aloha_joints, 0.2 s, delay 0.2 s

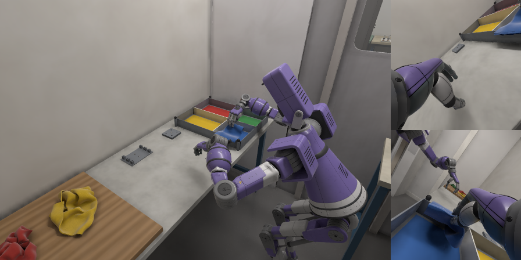R joints 88 42 -32 65 119 -91 -75, 568 -197 915, 2 51 -86, -1 86 51, 0, tips 15 38 125, 21 53 126, 4 51 126, -13 47 122. L joints 90 62 -53 125 50 -70 44, 534 186 903, 15 -4 -99, -95 26 -15, 59, tips 14 -10 124, 21 -84 125, 4 -84 125, -13 -85 121. Torso joints 328. Base. Camera -105 1083 1760, 52 -67 -52, -80 -60 -2
[1.562, 1.074, -0.922, 2.180, 0.880, -1.218, 0.761, 0.62, 0.014, -0.010, 0.124, 0.021, -0.084, 0.125, 0.004, -0.084, 0.125, -0.013, -0.085, 0.121, 1.534, 0.724, -0.561, 1.139, 2.071, -1.584, -1.309, 0.00, 0.015, 0.038, 0.125, 0.021, 0.053, 0.126, 0.004, 0.051, 0.126, -0.013, 0.047, 0.122, 0.328, 0.000, 0.000, 0.000]

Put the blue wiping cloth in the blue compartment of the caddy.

[1.561, 1.074, -0.922, 2.180, 0.879, -1.216, 0.761, 0.62, 0.015, -0.010, 0.124, 0.021, -0.083, 0.125, 0.004, -0.083, 0.125, -0.013, -0.085, 0.121, 1.491, 0.796, -0.581, 1.268, 2.005, -1.473, -1.397, 0.00, 0.017, 0.060, 0.117, 0.020, 0.039, 0.121, 0.004, 0.045, 0.123, -0.013, 0.047, 0.122, 0.328, 0.000, 0.000, 0.000]
